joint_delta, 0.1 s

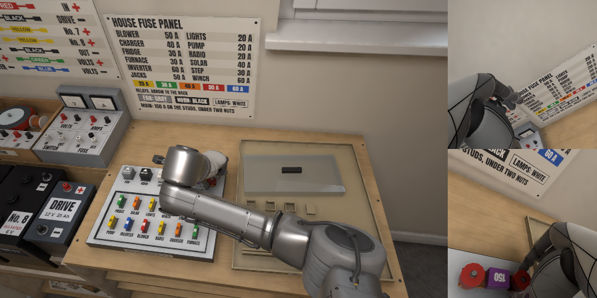R joints 49 28 -68 87 19 -87 100, 695 -120 58, 0 1 -100, 86 -52 -1, 17, tips 15 28 134, 16 75 135, 7 47 74, -11 44 65. L joints 98 41 -49 93 70 -105 66, 688 71 619, 0 0 -100, -100 0 0, 104, tips 9 10 133, 25 -112 135, 7 -113 135, -11 -113 131. Torso joints 834. Base. Camera 257 -187 711, 65 4 -76, 2 -100 -3

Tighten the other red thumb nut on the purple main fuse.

R500575471553521672330499t500500500i500500500m500500501r500500501 L500500500501500500500500 B500500500
